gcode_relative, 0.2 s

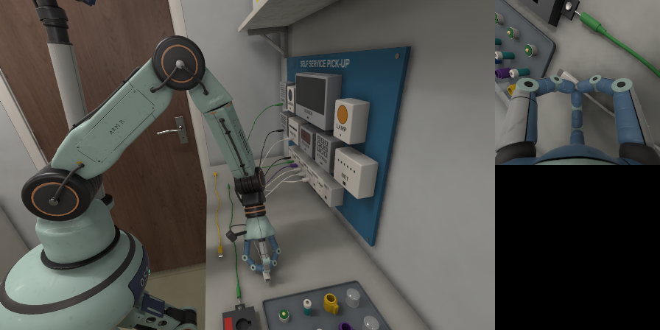R 395 -83 14, -1 -55 -84, 1 84 -55, 5, tips 0 -13 131, 9 4 133, -8 4 132. Base. Camera 320 -518 539, 12 90 -42, 98 -17 -9

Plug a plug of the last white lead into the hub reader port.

G91 G1 X0.2 Y1.0 Z8.5 A-3.8 B0.0 C0.0 S0.0
